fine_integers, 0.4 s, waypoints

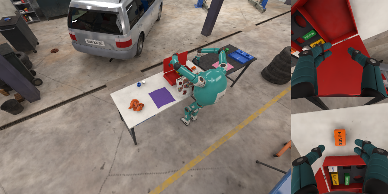R 503 -317 116, 0 0 -100, -100 7 0, 76, tips 0 -47 145, 12 46 146, -12 46 146. L 541 196 249, 22 -16 -96, 58 81 -1, 41, tips 0 30 146, 12 -28 146, -12 -28 146. Base. Camera -556 1358 1495, 52 -32 -79, -54 -84 -1
50309,-31731,11641,21352,-22983,-2,7575,0,-4697,14505,1151,4588,14632,-1152,4588,14630,54071,19582,24933,8741,27413,-1306,4063,0,2977,14568,1152,-2792,14629,-1151,-2800,14628,0,0,0

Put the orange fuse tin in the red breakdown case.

50359,-31452,8022,21461,-22907,7,6476,0,-4097,14505,1152,4088,14632,-1151,4088,14630,54067,19569,24927,8753,27410,-1304,4033,0,2902,14565,1151,-2733,14621,-1151,-2775,14622,1,15,0
